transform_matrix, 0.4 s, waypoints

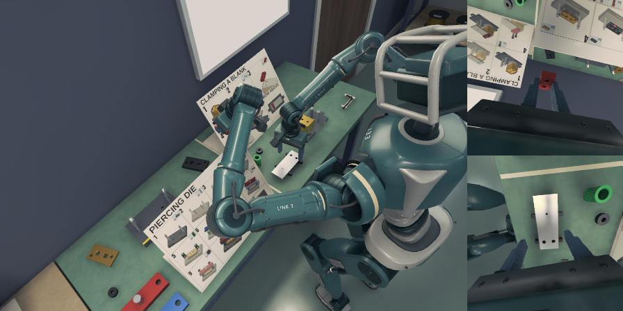R 370 115 905, -2 0 -100, 92 38 -2, 75. L 439 339 1154, 56 15 -82, -26 96 0, 24. Base. Camera -170 618 1814, 57 -28 -77, -56 -82 -12
right matrix: -0.382 0.924 -0.015 0.370 0.924 0.382 -0.003 0.115 0.003 -0.015 -1.000 0.905; gripper: 0.075
left matrix: -0.788 -0.265 0.555 0.439 -0.217 0.964 0.151 0.339 -0.575 -0.002 -0.818 1.154; gripper: 0.024
base: 0.000 0.000 0.000

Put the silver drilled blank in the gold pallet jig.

right matrix: -0.258 0.966 -0.001 0.369 0.966 0.258 -0.007 0.125 -0.006 -0.003 -1.000 0.898
left matrix: -0.791 -0.255 0.557 0.439 -0.214 0.967 0.139 0.339 -0.574 -0.009 -0.819 1.154; gripper: 0.002
